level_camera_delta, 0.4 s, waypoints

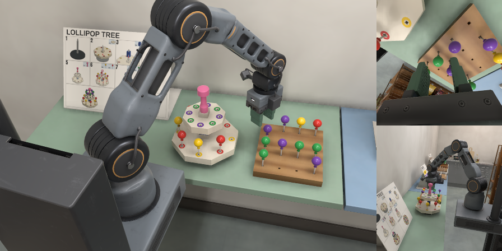R 176 748 855, -2 100 -3, 79 3 61, 39. Base. Camera 894, -4 67 74, 100 6 0

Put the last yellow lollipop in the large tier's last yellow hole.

R636515549499485500500 B500500500
